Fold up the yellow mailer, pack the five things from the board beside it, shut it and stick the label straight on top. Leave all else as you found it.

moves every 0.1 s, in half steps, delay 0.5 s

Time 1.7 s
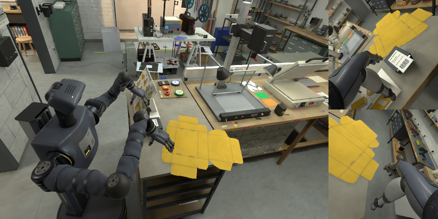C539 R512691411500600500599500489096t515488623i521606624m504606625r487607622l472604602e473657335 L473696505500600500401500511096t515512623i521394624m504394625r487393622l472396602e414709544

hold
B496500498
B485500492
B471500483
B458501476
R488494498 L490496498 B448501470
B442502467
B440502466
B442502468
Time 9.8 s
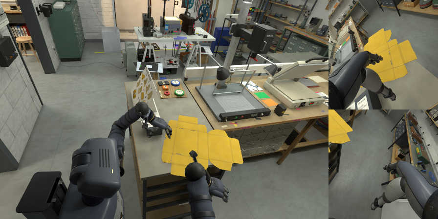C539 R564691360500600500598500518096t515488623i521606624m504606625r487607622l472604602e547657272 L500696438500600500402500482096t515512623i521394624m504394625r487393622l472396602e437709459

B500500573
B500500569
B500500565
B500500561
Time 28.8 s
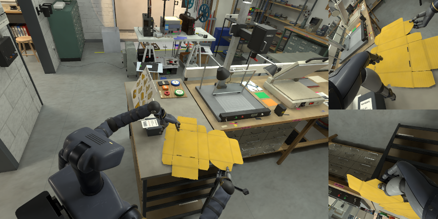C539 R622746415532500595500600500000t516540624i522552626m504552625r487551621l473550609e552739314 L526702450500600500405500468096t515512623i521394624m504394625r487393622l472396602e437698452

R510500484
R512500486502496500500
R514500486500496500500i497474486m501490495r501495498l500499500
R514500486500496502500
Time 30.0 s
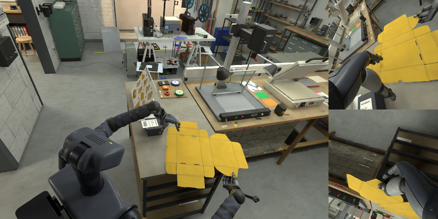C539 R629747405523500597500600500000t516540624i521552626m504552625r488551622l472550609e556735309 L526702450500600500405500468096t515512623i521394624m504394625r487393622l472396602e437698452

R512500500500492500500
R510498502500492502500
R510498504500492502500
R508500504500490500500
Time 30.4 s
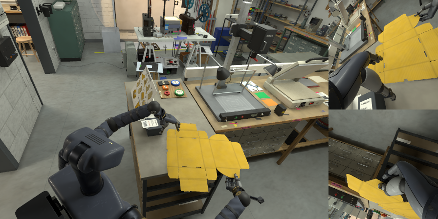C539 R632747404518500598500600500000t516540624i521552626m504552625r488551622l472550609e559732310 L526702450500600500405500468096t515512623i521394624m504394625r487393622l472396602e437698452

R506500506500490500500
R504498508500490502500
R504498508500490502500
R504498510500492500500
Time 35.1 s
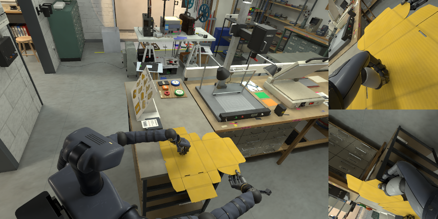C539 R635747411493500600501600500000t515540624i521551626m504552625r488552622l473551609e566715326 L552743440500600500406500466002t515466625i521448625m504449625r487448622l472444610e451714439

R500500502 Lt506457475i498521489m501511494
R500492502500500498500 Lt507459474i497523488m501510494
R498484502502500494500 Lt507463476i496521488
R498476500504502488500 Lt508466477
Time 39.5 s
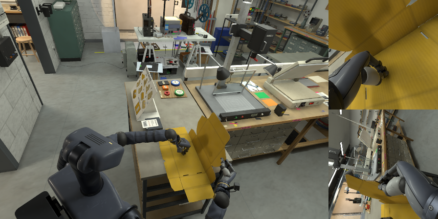C539 R599702401481482596592532525000t514538624i521549625m504552625r487553622l472552609e547743290 L552743440500600500406501466000t514452622i522452625m507451624r488449622l473447610e451714438

R468502497506498482500
R470504499504500482500
R470504499504500482500
R468506499506498484500
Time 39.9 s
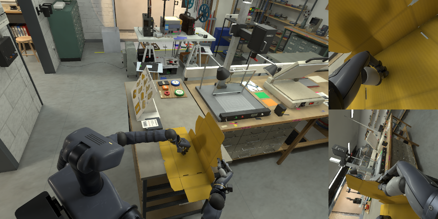C539 R593701399478482596595518525000t514538624i521549625m504552625r487553622l472552609e543746287 L552743440500600500406501466000t514452622i522452625m507451625r488449622l473447610e451714438

R468508499506498482500
R468510499504500482500 L498508502
R468512499504500482500
R470512499504500482500
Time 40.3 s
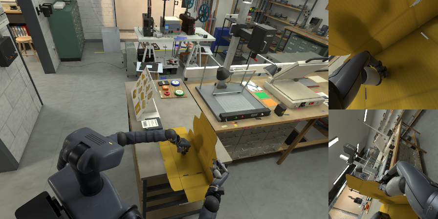C539 R586701397476482595597503525000t514538624i521549625m504552625r487553622l472551609e540747284 L552743440500600500406501466000t514452622i522452625m507451625r488449622l473447610e451714438

R470514499504498482500 L500508500
R470516499504498482500
R472518497504500482500t509543475m500495498r501493497l500497499
R472518497504500484500
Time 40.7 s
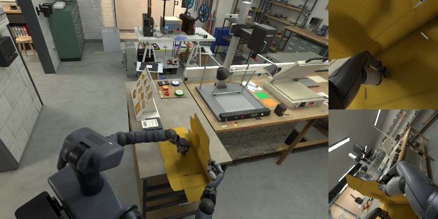C539 R579701396473482594596487525000t515538624i521549625m504552625r488553622l472551609e538747279 L552743440500600500406501466000t514452622i522451625m507451625r488449622l473447610e451714439

R476520497504500484500
R480518496504500486500
R484518498502500490500
R488516500500498492500
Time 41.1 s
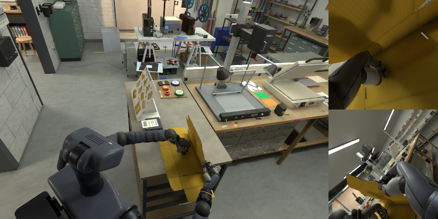C539 R572704394470483594592471524000t515538625i521549625m504552625r487552622l472551609e536747275 L552743440501600500406501466000t514452622i522451625m507451625r488449622l473447610e451714439

hold
L502508500
hold
hold
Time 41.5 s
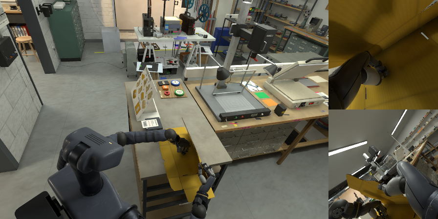C539 R567706393468483593589461523000t515538625i521549625m504552625r487552622l472551609e535746272 L552743440501600500406501466000t514452622i522451625m507451625r488449622l473447610e451714438

R502504500500500502500
R500500500t506534483i498479488m500496498r501495498l500498499
R504498500498500504500t502512496i499493497m500499500r500498499l500499500
R510494502498500508500t500499500i500501500m500501500r500501500l500501500
R516492506498500512500t500498500i500502500m500502500r500502500l500502500
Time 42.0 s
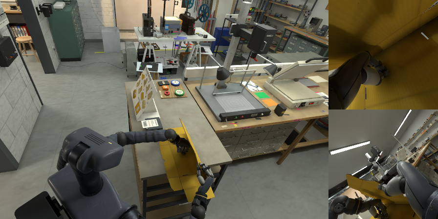C539 R567706393467484593588458524000t515538625i521549625m504552625r487552622l472551609e536745271 L552743440500600500406501466000t514452622i522451625m507451625r488449622l473447610e451714438

R520492508496500516500l500502500
R526490507494500518500t501499499i500502500m500503500r500503500l500502500
R530486509495500522500t501496499i500506500m500505500r500506500l500507500
R534488509495500522500t501490500i500517501m500513500r500512500l500519499
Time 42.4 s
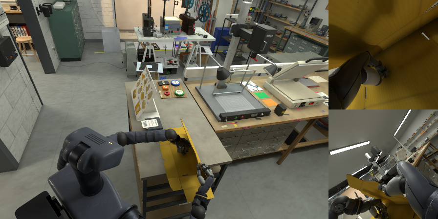C539 R567705393468484593589460524000t514536625i520550625m504552626r487553622l472551609e536746271 L552743440501600500406501466000t514452622i522451625m507451625r488449622l473447610e451714438

R534490507495500522500t500498500i500511500m500505500r500505500l500510500
R536492507495500522500t500493500i500514499m500510500r500509500l500511500
R534494507495500522500t500498500i500503500m500505500r500503499l500502500
R526496507496500518500t500489500i500509500m500514499r500511499l500510500e508502518
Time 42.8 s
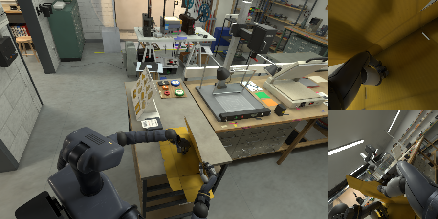C539 R573703394470483594593473525006t515534624i521554625m504556625r487557622l472555609e536747275 L552743440501600500406501466000t514452622i522451625m507451625r488449622l473447610e451714438

R518498506496502512500t500483500i500514500m501520499r500512500l500516500
Rt500477500i500521500m500521500r500522500l499522498
R504500502500500502500t500474500i500527499m500522500r500524500l500521495
Rt500477498i500524498m500520500r500524499l500517493
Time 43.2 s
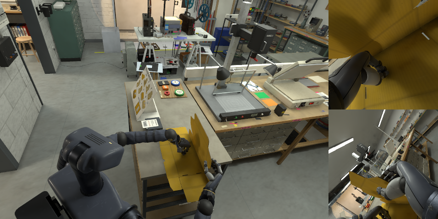C539 R580701396472481594596490526027t515527624i521570625m504568626r487568622l472570609e538747279 L552743440501600500406501466000t514452622i522451625m507451625r488449622l473447610e451714438

Ri500517497r500514499l500511495
Ri500506498r500508500
hold
R500502502t500499500i501499500
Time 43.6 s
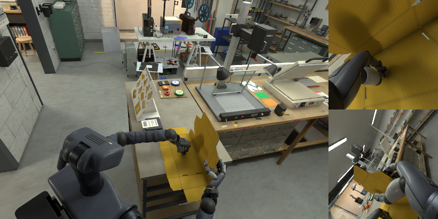C539 R582700396474481595597496526076t515502625i521593625m504593625r487591622l472594607e539747281 L552743440501600500406501466000t514452622i522451625m507451625r488449622l473447610e451714438

Ri501498500
R502502502i501498501
Ri500498501
Ri500496502
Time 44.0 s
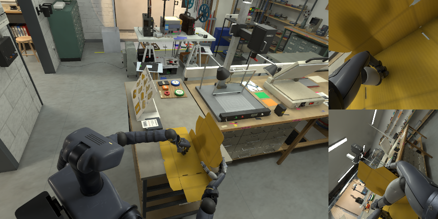C539 R583700396474481595597496526096t515488623i521609623m504606625r487607622l472603603e539747281 L552743440501600500406501466000t514452622i522451625m507451625r488449622l473447610e451714438

Ri499494502
Ri499493502
Ri499494501
Ri500495501
Ri500496501
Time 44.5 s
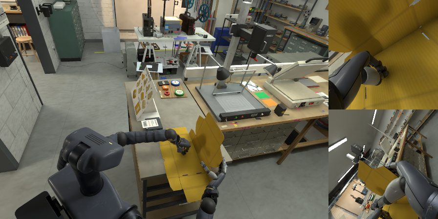C539 R583700396474481595597496526096t515488623i522607623m504606625r487607622l472603603e539747281 L552743440501600500406501466000t514452622i522451625m507451625r488449622l473447610e451714438

Ri500495502
hold
hold
Ri500499500
